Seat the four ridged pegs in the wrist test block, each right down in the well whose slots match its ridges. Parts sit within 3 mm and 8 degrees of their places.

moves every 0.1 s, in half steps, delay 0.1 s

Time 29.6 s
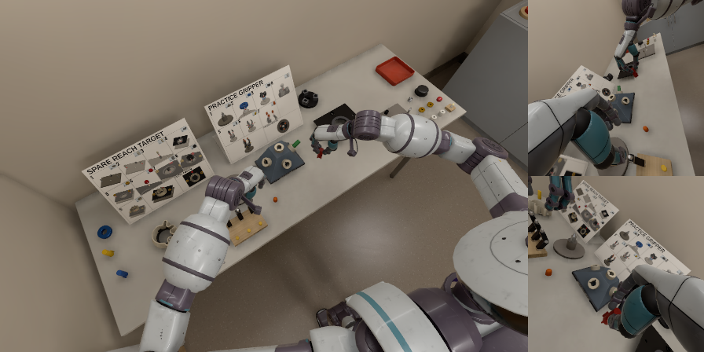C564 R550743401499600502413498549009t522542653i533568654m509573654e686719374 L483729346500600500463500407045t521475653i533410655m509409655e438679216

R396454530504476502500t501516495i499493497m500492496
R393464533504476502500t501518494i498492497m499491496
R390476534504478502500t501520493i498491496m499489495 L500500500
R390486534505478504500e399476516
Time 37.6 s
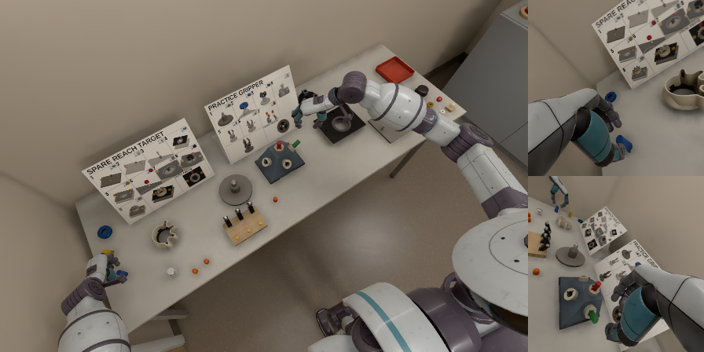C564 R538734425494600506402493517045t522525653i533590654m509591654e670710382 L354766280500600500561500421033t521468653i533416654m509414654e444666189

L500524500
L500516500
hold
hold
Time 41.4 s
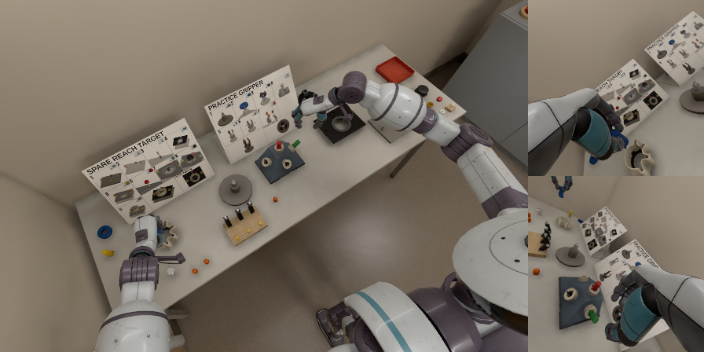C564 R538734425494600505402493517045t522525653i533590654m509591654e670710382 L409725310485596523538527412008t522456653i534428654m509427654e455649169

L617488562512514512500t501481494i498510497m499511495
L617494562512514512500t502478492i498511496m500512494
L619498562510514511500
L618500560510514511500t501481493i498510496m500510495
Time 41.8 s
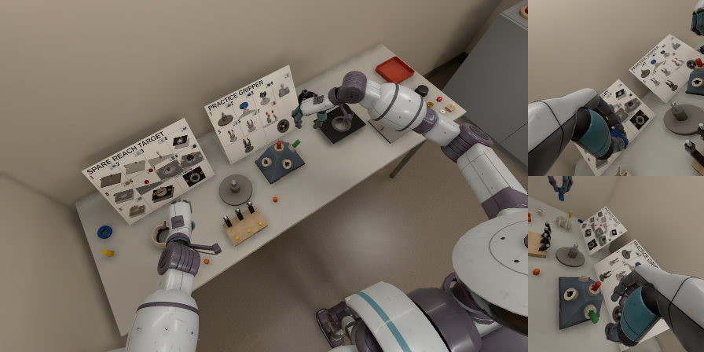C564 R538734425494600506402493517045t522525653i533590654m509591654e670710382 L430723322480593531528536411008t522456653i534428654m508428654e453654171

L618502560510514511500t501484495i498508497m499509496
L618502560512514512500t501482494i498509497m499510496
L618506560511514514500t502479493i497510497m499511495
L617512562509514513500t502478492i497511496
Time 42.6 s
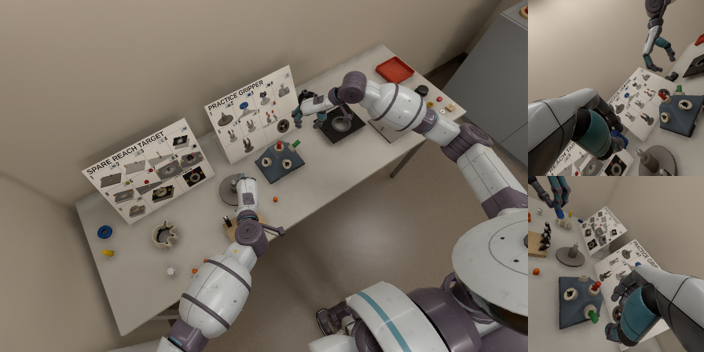C564 R538734425494600506402493517045t522525653i533590654m509591654e670710382 L479727349471582548503551414008t522457653i533428654m508428654e440675205

L612536559509510515500t501485495i499508497m500508496
L612544557509510515500
L611550556509510513500
L606554557508510512500e523584629
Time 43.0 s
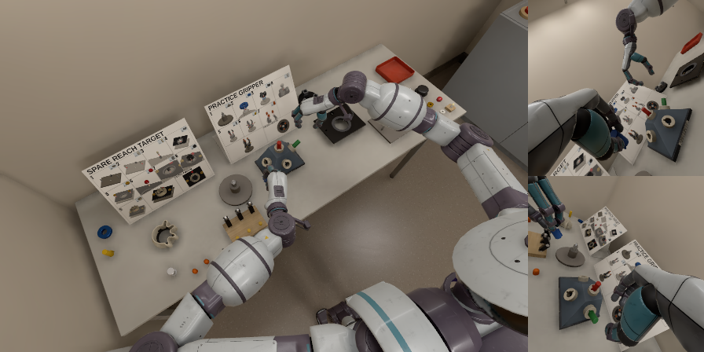C564 R538734425494600506402493517045t522525653i533590654m509591654e670710382 L502735362467576555491556418009t522457653i534428654m508428654e439691231

L602558561508508512500e531582626
L596560565507508514500e539580618
L578564566506508511500t501484495m500509496e543576599
L554564564507506510500t501481494i498509497m500510495e540560577
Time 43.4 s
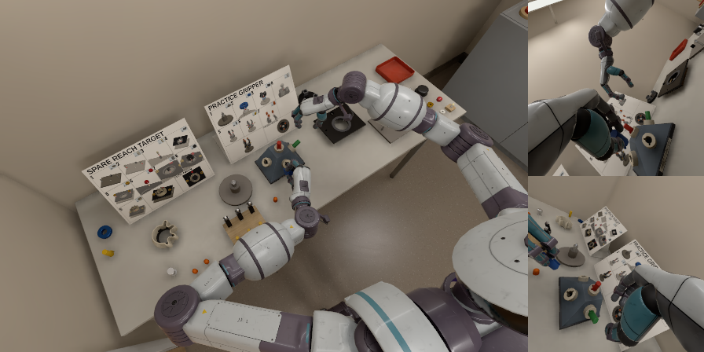C564 R538734425494600506402493517045t522525653i533590654m509591654e670710382 L520745373464571560482558421009t522457653i534428654m508428654e444703250

L524554553505504509500t501479493i498510496m500511495
L502540538504504506500t501478492i498511496
L493524521
Lm499512494
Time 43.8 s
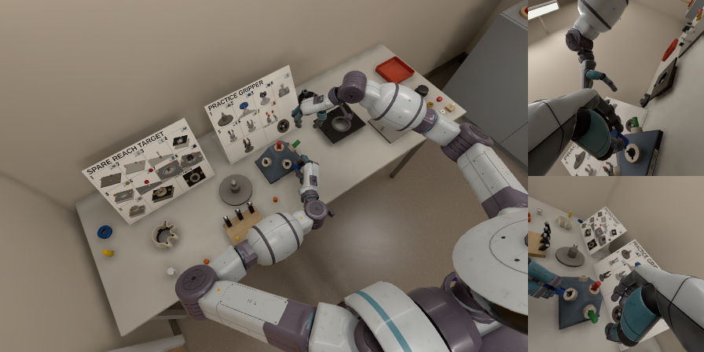C564 R538734425494600506402493517045t522525653i533590654m509591654e670710382 L526756385461567564476559423008t522457653i534428654m509428654e451713262

hold
R500500500
hold
hold
hold
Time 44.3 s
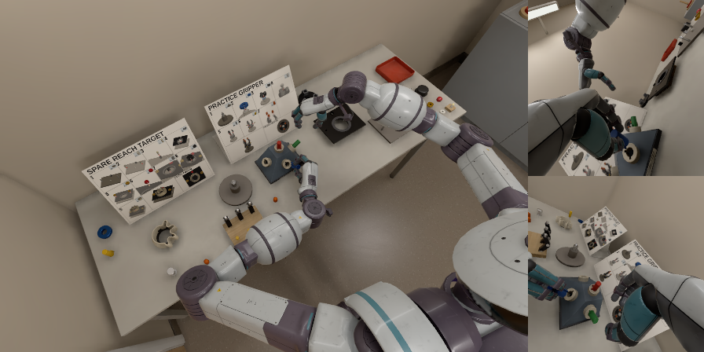C564 R538734425494600506402493517045t522525653i533590654m509591654e670710382 L526757386462567564476560424008t522457653i534429654m509428654e451713262

L488510501497498501500
L480520504497496503500
L478526510497496503500
L483524512498498504500
L488518512499498502500
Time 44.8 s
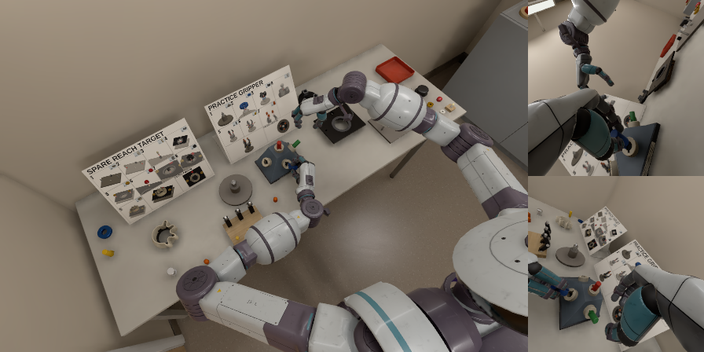C564 R538734425494600506402493517045t522525653i533590654m509591654e670710382 L523761387460567562476558422008t522457653i534429654m509428654e451714261

L491512511
L492506512e500496509
L492506512
L496508509504494495500
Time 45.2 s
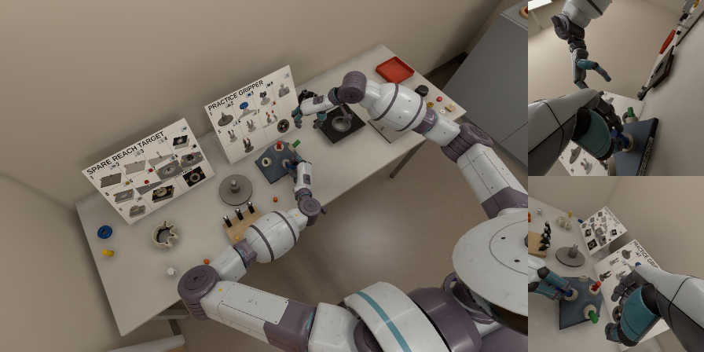C564 R538734425494600506402493517045t522525653i533590654m509591654e670710382 L520764389458567562477557422008t522457653i534429654m509428654e451714262

L495510506507486490500
L495512506507488490500
Lt503480493
hold
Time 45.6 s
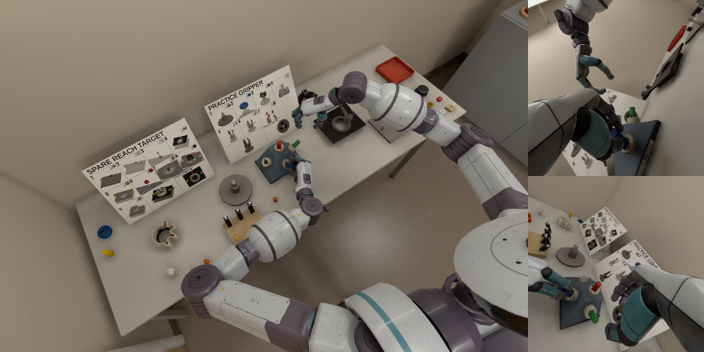C564 R538734425494600506402493517045t522525653i533590654m509591654e670710382 L521764390458567562484561423008t521456652i534428654m509427654e453717263

hold
hold
Lt502486496i498508497m499511495
hold
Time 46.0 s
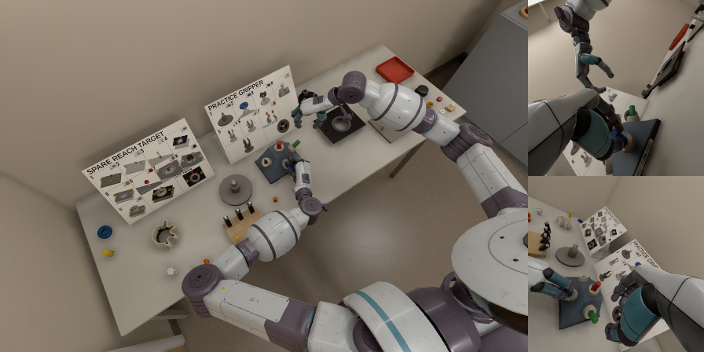C564 R538734425494600506402493517045t522525653i533590654m509591654e670710382 L520765390458567562485562423008t521456653i534428654m509427654e453718263

L499500497
Li498507498
hold
hold
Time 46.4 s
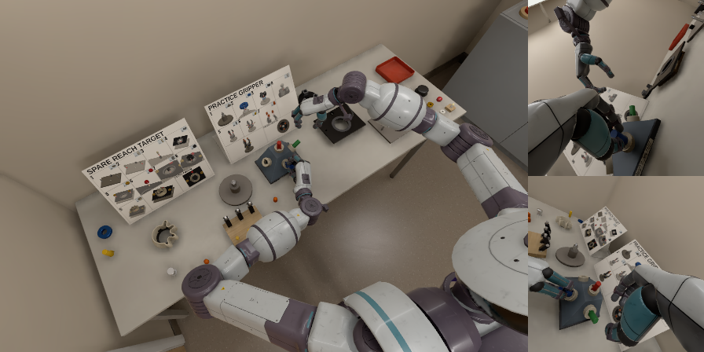C564 R538734425494600506402493517045t522525653i533590654m509591654e670710382 L520765390458567562485562423009t521458653i534429654m509428654e453718263

L497504503496504505500
L494510508495508506500
L491514511496506505500t503483495
L493514510t503481494i498509497m499511495
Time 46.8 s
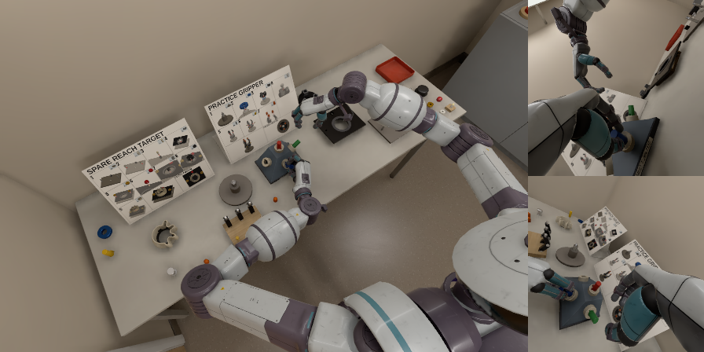C564 R538734425494600506402493517045t522525653i533590654m509591654e670710382 L519766391458567562480560422009t521458653i534429654m509428654e453717263

Lt503479493i498510496m499512494
L497506503t503478493m499513494
hold
hold
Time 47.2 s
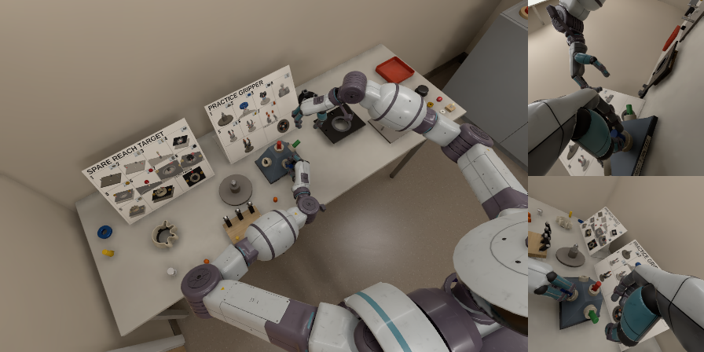C564 R538734425494600506402493517045t522525653i533590654m509591654e670710382 L519767392458567562480559422008t522457653i534429654m509428654e453717263

L494506504t501489497i499505498m500507497
Lt500501500i500501500m500501500
Li500499500m500499500
L497506503t500501500
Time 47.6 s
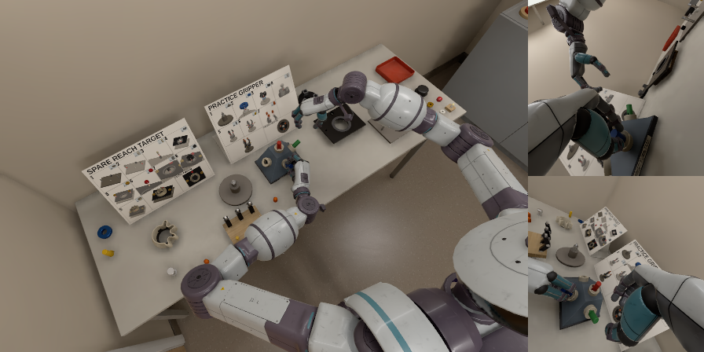C564 R538734425494600506402493517045t522525653i533590654m509591654e670710382 L519767392458567562480559422011t522458653i535427654m509427654e453717263

Lt500501500i500499500m500499500
L500502500m500499500
L500500500t500505500i499495500m500495500
L501498498t500508500i500491500m500490500
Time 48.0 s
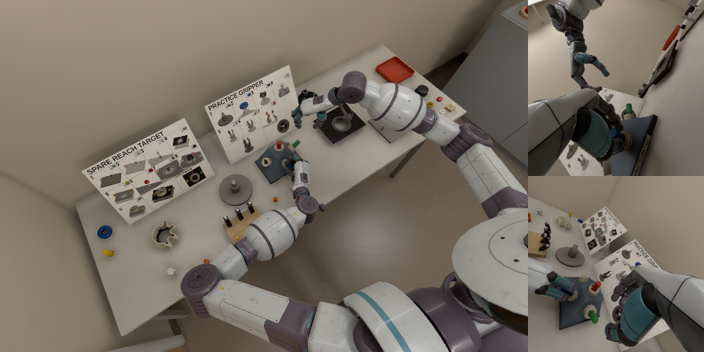C564 R538734425494600506402493517045t522525653i533590654m509591654e670710382 L518767392458567561480559422013t522459653i535426655m509425654e453717263

L503492493t500511500i500486500m500486500
L508484486t500511500i499487500m500488500e495490498
L512468473501498498500t500509500i499492500e492486494
L510452458502496495500t500505500e487484481
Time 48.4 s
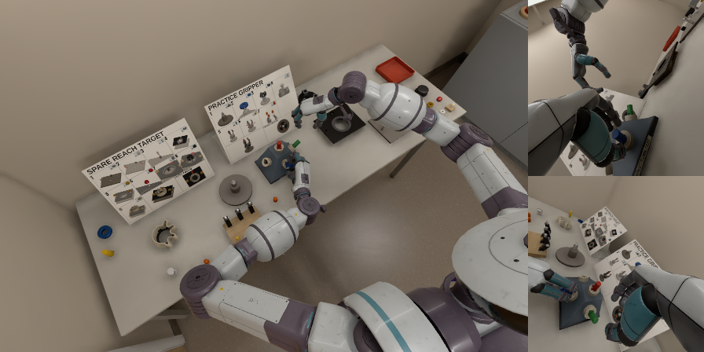C564 R538734425494600506402493517045t522525653i533590654m509591654e670710382 L519765390458567561480559422039t521471653i534411654m509411654e452716263

L485436441501488487500e478476457
L453426433503482479500e468462435
L424426435503478475500e464450420
L405436442502476472500e465446412
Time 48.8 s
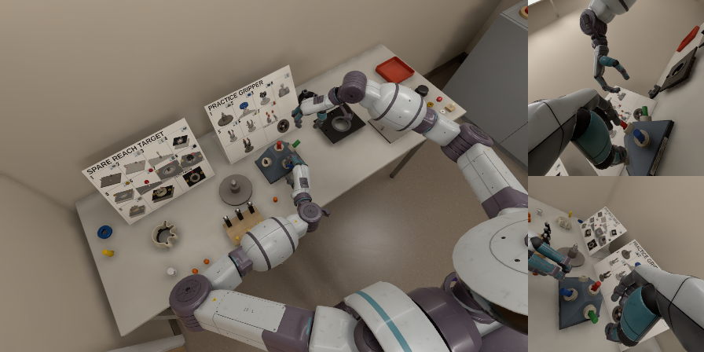C564 R538734425494600506402493517045t522525653i533590654m509591654e670710382 L515752378461570559493562422044t521474653i533410654m509409654e448711255

L395444450501472474500e469442414
L393450456503472475500e473440418
L392454458503472475500e479440420
L389458459501470474500e483442420
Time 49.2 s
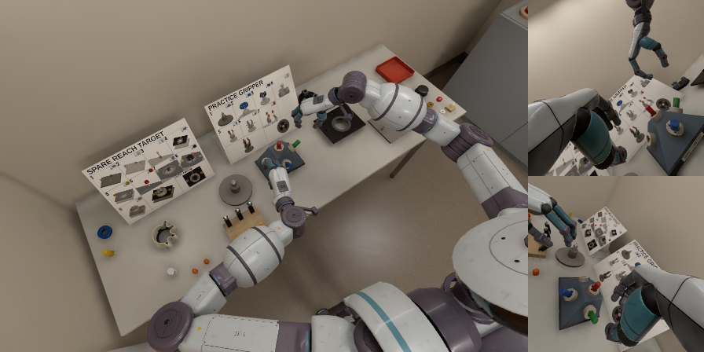C564 R538734425494600506402493517045t522525653i533590654m509591654e670710382 L494741367464576554519562424044t521474653i533410654m509409654e441699237

L390460457501468474500e488442424
L390466457501468474500e493444429
L388474456501468474500e496446430
L387474458499466473500
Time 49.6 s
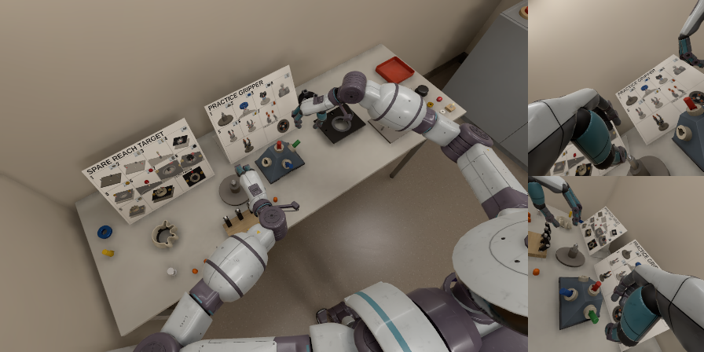C564 R538734425494600505402493517045t522525653i533590654m509591654e670710382 L472734358468582547547557432044t521474653i533410654m509409654e439687221

L387478458498466475500
L387486458497464477500
L387490458497464477500
L387494458497464477500
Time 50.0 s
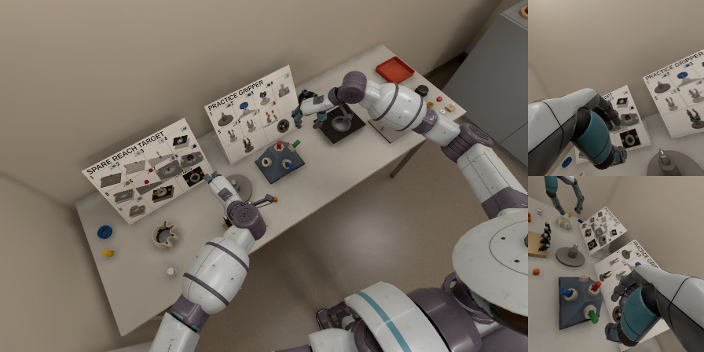C564 R538734425494600506402493517045t522525653i533590654m509591654e670710382 L447730348474588539573544449044t521474653i533410655m509409654e439676206

L387496458496464479500
L387498458496462479500
L385498457496462480500
L387500458496462480500
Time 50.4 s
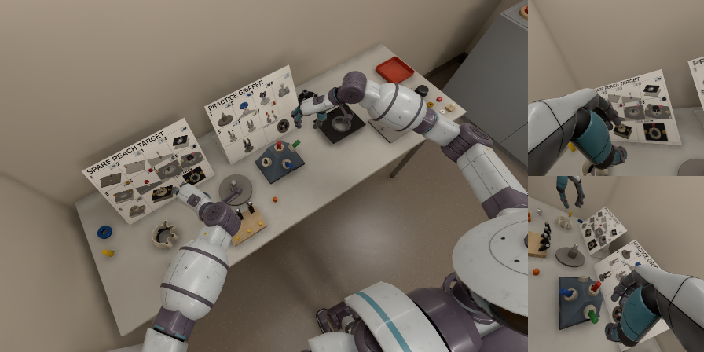C564 R538734425494600506402493517045t522525653i533590654m509591654e670710382 L427729339479592532589532466044t521474653i533410654m509409654e440672201

L385502457495460482500
L387504458494460484500
L387506458494462484500
L387508458494462484500
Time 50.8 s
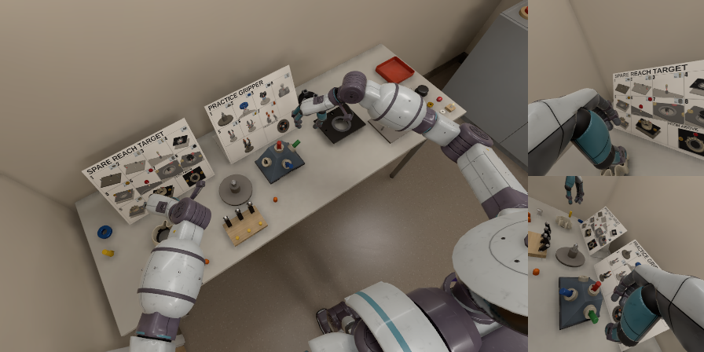C564 R538734425494600506402493517045t522525653i533590654m509591654e670710382 L404730330484596525598519491044t521474653i533410655m509409654e441671200

L385510457491460485500e494504524
L385514457491460487500
L385516459492462490500
L385522457492464490500
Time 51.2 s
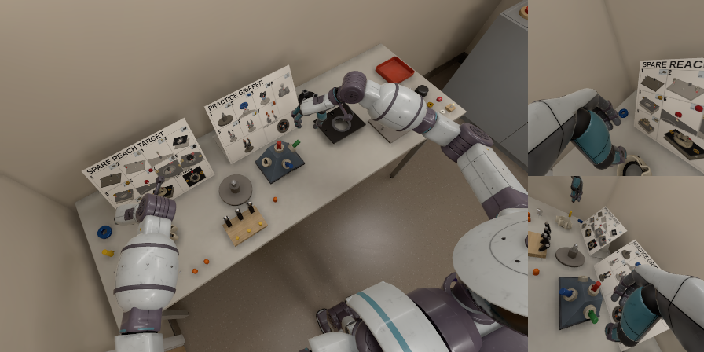C564 R538734425494600506402493517045t522525653i533590654m509591654e670710382 L379733319490598516598506521044t521474653i533410654m509409654e439672205

L384524456491464491500
L384526456491462491500e491518559
L385532457490464493500
L387538458490464493500
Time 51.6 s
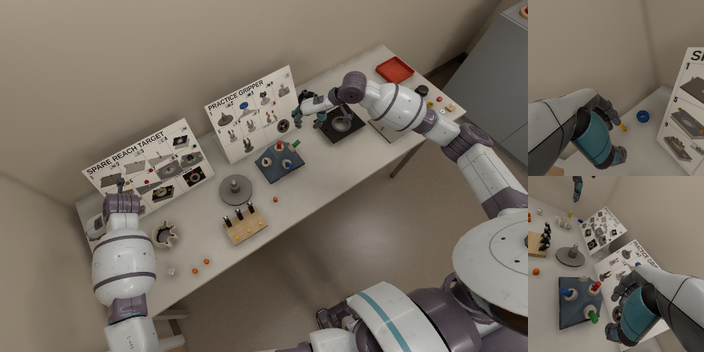C564 R538734425494600506402493517045t522525653i533590654m509591654e670710382 L356738309496600509589500545044t521474653i533410654m509409654e438676216

L393552460489466495500
L402564465489468495500
L432568476490476498500
L464560488491482500500
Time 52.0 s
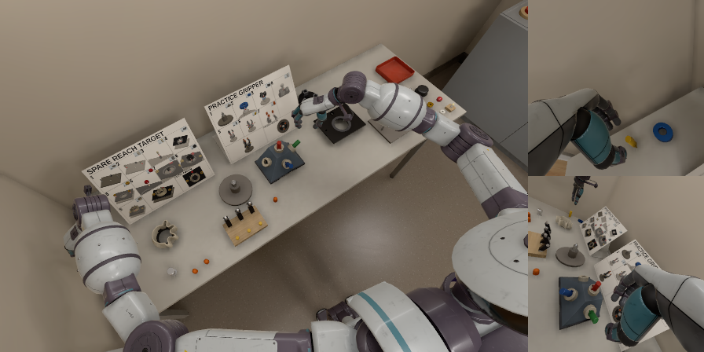C564 R538734425494600506402493517045t522525653i533590654m509591654e670710382 L338748302501600503579498562044t521474653i533410655m509409654e437682230

L488538497494490504500
L497518501
hold
L500502500
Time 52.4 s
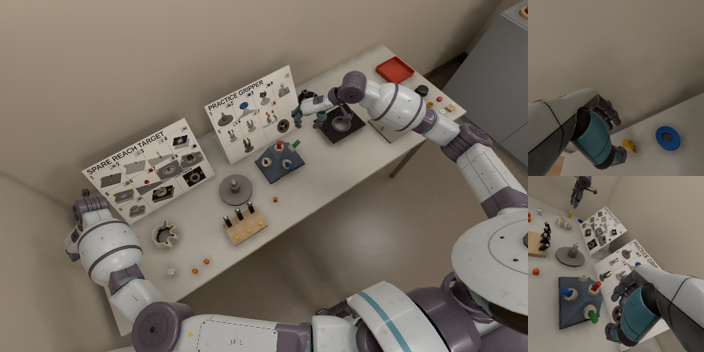C564 R538734425494600506402493517045t522525653i533590654m509591654e670710382 L336755301500600500575500567044t521474653i533410655m509409654e438686240

L500502500500500500500
hold
hold
hold
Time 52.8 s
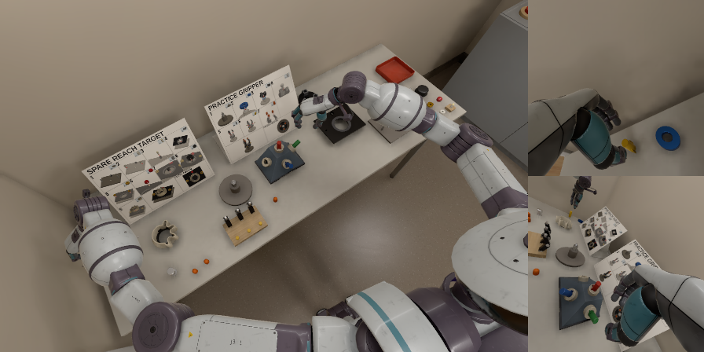C564 R538734425494600506402493517045t522525653i533590654m509591654e670710382 L336755301500600500575500567044t521474653i533410655m509409654e438686240

hold
L499500502
L499500502
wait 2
L500514496t500497500i500501500m500501500
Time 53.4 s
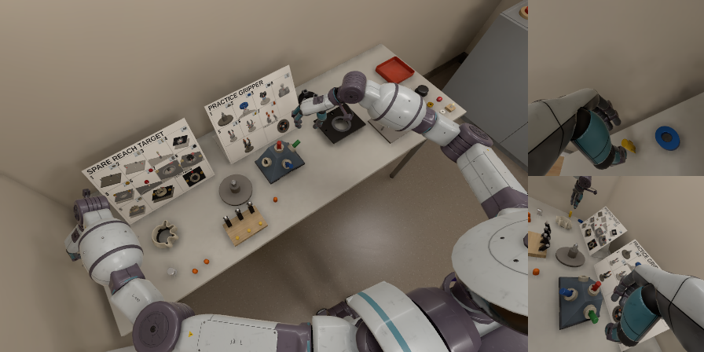C564 R538734425494600506402493517045t522525653i533590654m509591654e670710382 L335755301500600500575500567044t521474653i533410655m509409654e438686240

L497530492t500495500i500505500m500504500
L498548490
L497554492i500504500m500504500
L500550496t500495499e503512508
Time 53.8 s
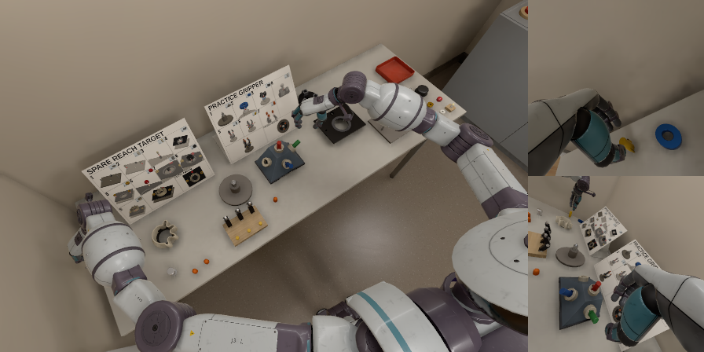C564 R538734425494600506402493517045t522525653i533590654m509591654e670710382 L335763300500600500575500567035t522470653i533414654m509413654e439689241

L498538499t500499500m500501500
L498528499t500497500i500502500m500501500
L501526498t500502500i500501500
L501518498
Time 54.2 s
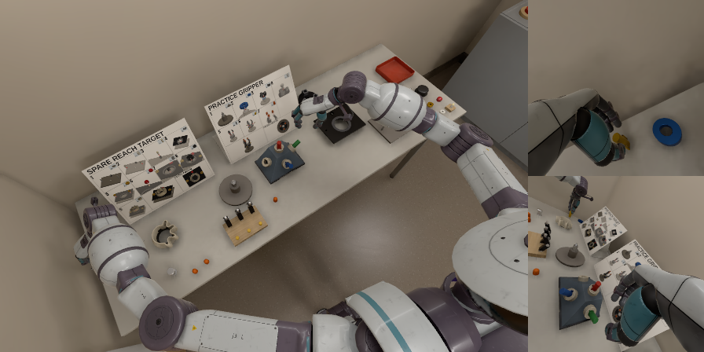C564 R538734425494600506402493517045t522525653i533590654m509591654e670710382 L335770299500600500575500567031t522467653i533416654m509415654e440691243

Li500499500
hold
hold
Lt500497500i500504500m500503500
Lt500496500m500504500
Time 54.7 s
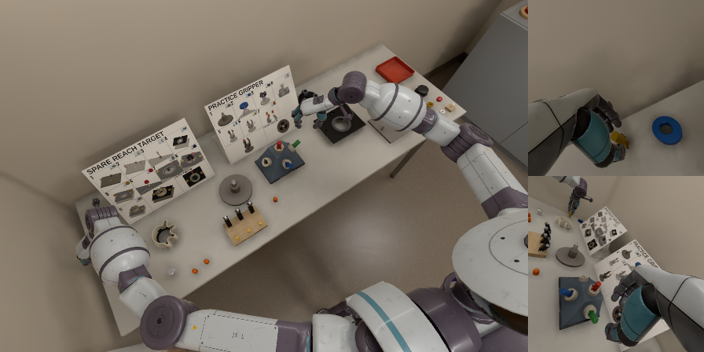C564 R538734425494600506402493517045t522525653i533590654m509591654e670710382 L335771299500600500575500567033t521469653i533416655m509415654e440692243

Li500505500m500504500
Lt500496500i500505500m500504500
Li500505500m500504500
Lt500497500i500505500m500504500
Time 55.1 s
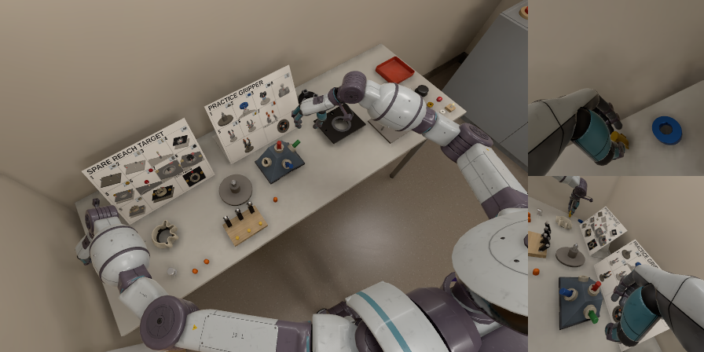C564 R538734425494600506402493517045t522525653i533590654m509591654e670710382 L335771299500600500575500567023t522465653i533421655m509420654e440692243

Lt500497500i500505500m500504500
Lt500497500i500505500m500504500
Lt500497500i500505500m500504500
Lt500496500i500505500m500504500
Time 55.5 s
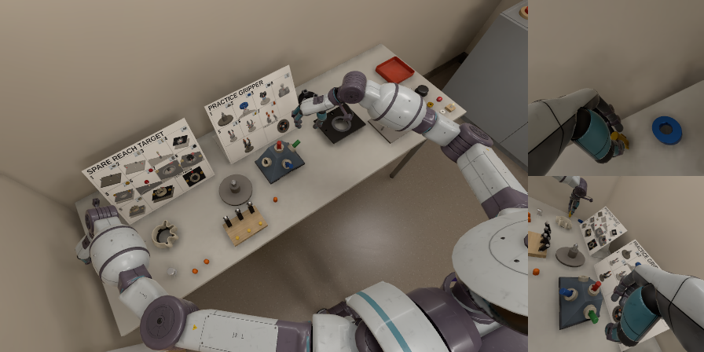C564 R538734425494600506402493517045t522525653i533590654m509591654e670710382 L335771299500600500575500567014t522461653i533428655m509425654e440692243

Lt499501500i500505500m500499500
Li500506500m500499500
Lt500495499i500502499m500503499
Lt502485496i499504497m500507497
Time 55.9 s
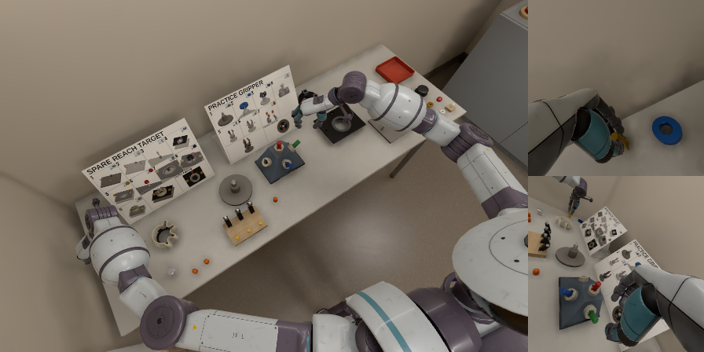C564 R538734425494600506402493517045t522525653i533590654m509591654e670710382 L335771299500600500575500567012t521462653i534433655m509426654e440692243

Li499504497m500507497
Lt501486496i498506498m499508497
Lt500486496i498507498
Lt500485496m499509497
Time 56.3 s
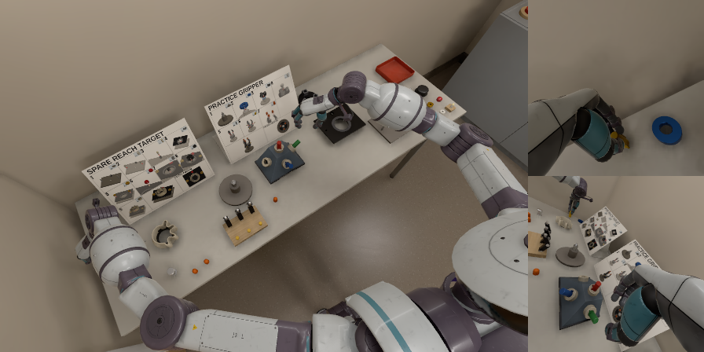C564 R538734425494600506402493517045t522525653i533590654m509591654e670710382 L335771299500600500575500567008t522459653i533433654m509427654e440692243

hold
Lm500509496
hold
L500496500
L500470500
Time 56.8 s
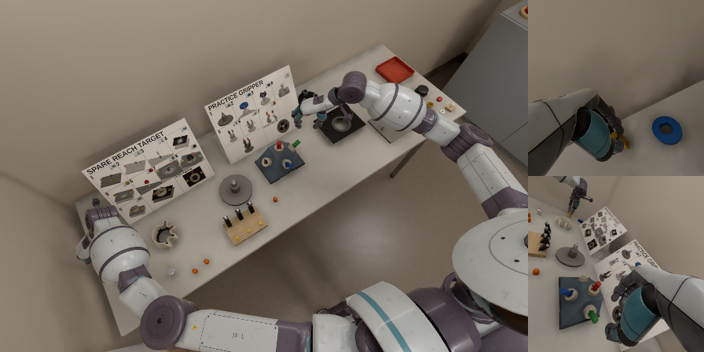C564 R538734425494600506402493517045t522525653i533590654m509591654e670710382 L335771299500600500575500567008t522458653i533433654m509427654e440692243

L502438501500502500500t500484495
L505404502503508497500t500483494i499507497m499510495
L514388508505516494500t500482494
L533386519506522492500t501480493i498508497m499511495
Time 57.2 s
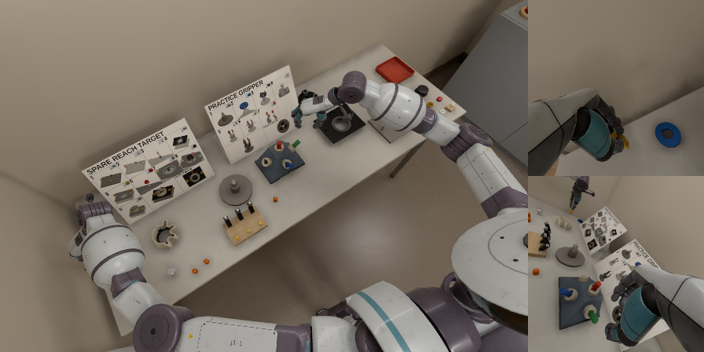C564 R538734425494600505402493517045t522525653i533590654m509591654e670710382 L336754300501600502578498562007t522458653i534434654m508427654e438685235

L553396533506526492500t501479493i498508497m500512495e492452446
L571414543506526492500
L583428550508526493500
L591444556509528491500
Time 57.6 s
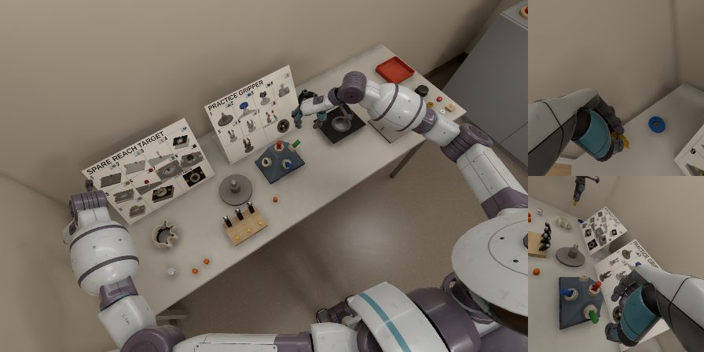C564 R538734425494600505402493517045t522525653i533590654m509591654e670710382 L347737307506600504587493549007t522458653i533434654m509426655e437679227

L596454559509528489500
L599464562509528489500
L599468562510528492500
L601476563512530492500
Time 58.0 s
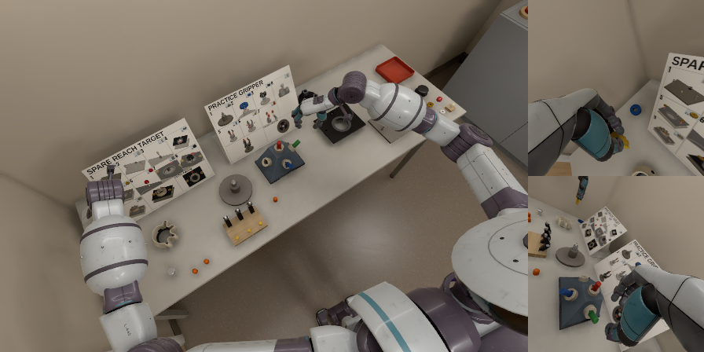C564 R538734425494600505402493517045t522525653i533590654m509591654e670710382 L367728319512599509594486531007t522458653i533434654m509426655e437676220

L604480562513530491500t500480493m499513494e500492489
L604486562513530491500e500490489
L603488564513530491500
L603496564513530491500
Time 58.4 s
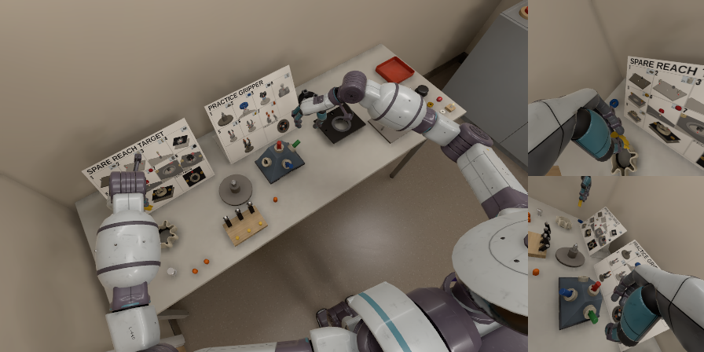C564 R538734425494600506402493517045t522525653i533590654m509591654e670710382 L387724332518597514598481510007t521458653i533434654m509426655e437674218

L603496564515530491500
L603500564516530494500
L603502564516530494500
L605506565516530494500e500506511
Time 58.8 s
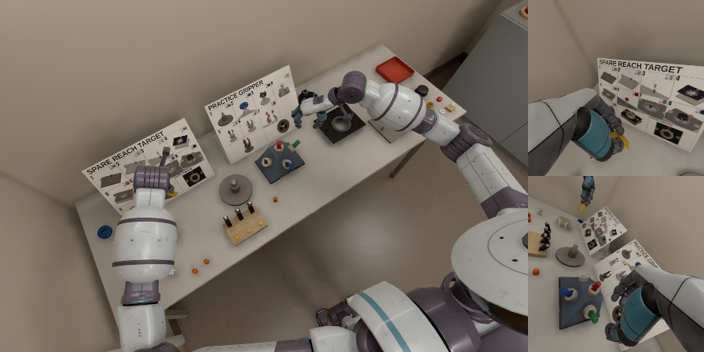C564 R538734425494600506402493517045t522525653i533590654m509591654e670710383 L411723347526595519596477484007t521458653i533434654m509426655e437676219

L603510564519530493500
L603514564518530495500
L604520562518528495500
L605524565518528495500i498506498m499514494
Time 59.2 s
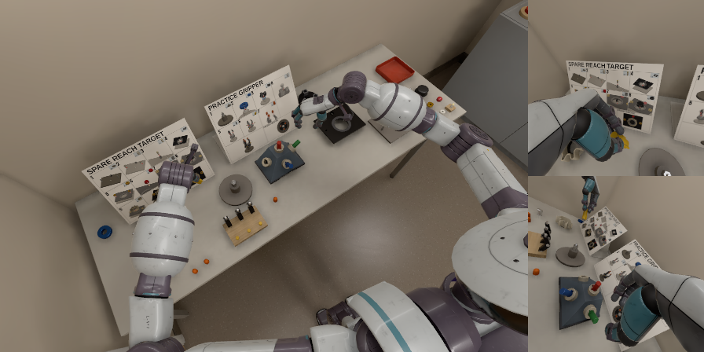C564 R538734425494600506402493517045t522525653i533590654m509591654e670710382 L431725360532592524590478462007t521458653i533434654m509426655e437679222

L601530563520526496500e501522527
L601536563520526496500e502524529
L600540560519526497500e503528532
L598546560519524497500
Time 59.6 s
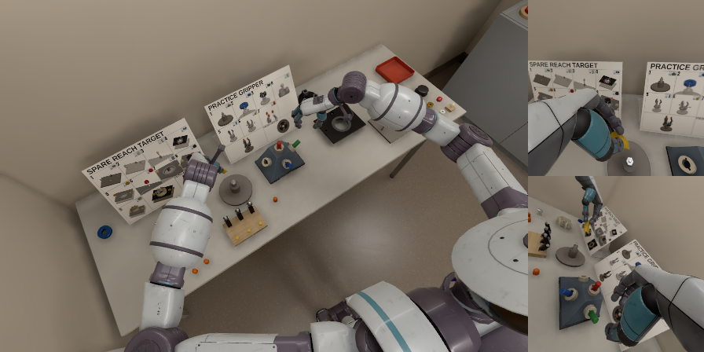C564 R538734425494600506402493517045t522525653i533590654m509591654e670710382 L452732373539588528581482444007t521458653i533434654m509426655e438684229

L596550559519522497500
L596556559519522497500
L593558557519522497500
L584562551518520499500e514546542
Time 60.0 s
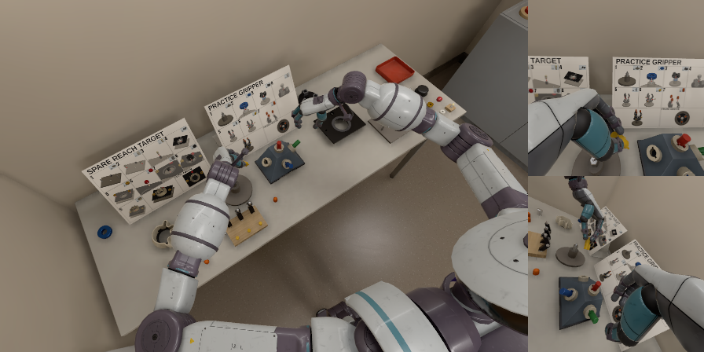C564 R538734425494600506402493517045t522525653i533590654m509591654e670710382 L471742386544584531571489430007t521458653i533434654m509426655e440693238

L570562545516516498500
L551554534512512499500
L534546522507508499500
L517526512
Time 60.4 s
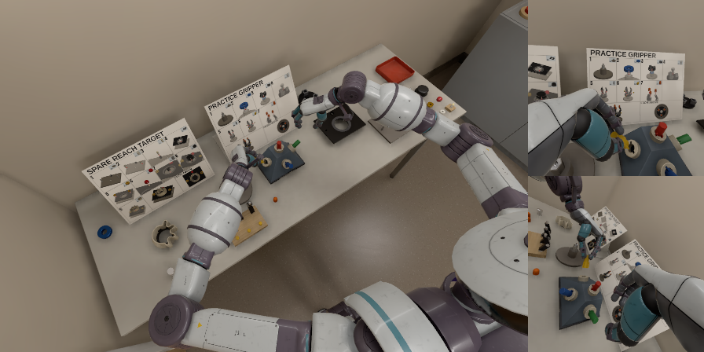C564 R538734425494600506402493517045t522525653i533590654m509591654e670710382 L482752393547582534564495423007t521458653i533434654m509426655e442701244

L507512503503500499500
Lt500480493m499514493
hold
hold
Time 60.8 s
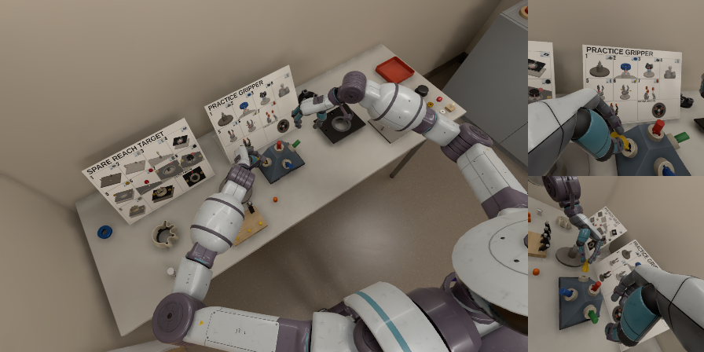C564 R538734425494600506402493517045t522525653i533590654m509591654e670710382 L483754394547581535564496423007t521458653i533434654m509426654e443702244

hold
hold
L503510497509494509500
L510518493517486516500
L512518492517486516500
